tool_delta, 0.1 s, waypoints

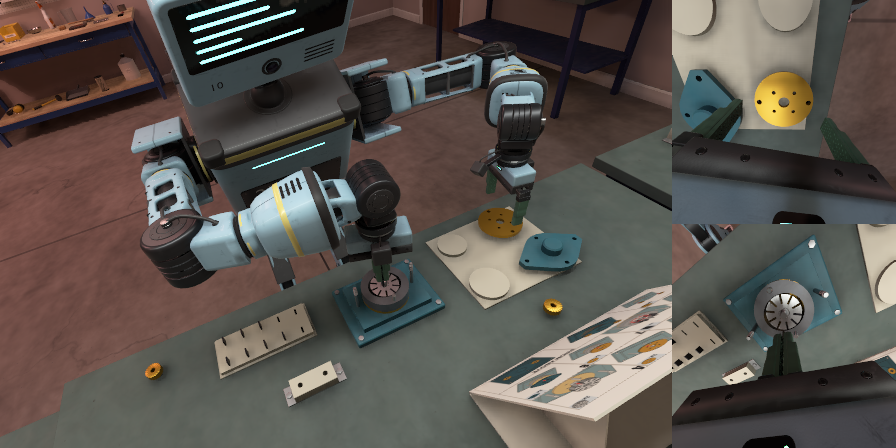R -2 552 453, -1 100 1, 100 1 9, 2. L 297 598 661, 0 100 0, -17 0 99, 110. Base. Camera 676, -11 67 74, 99 16 0

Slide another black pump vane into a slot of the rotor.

R499504526499500502498 L501499499 B500500500
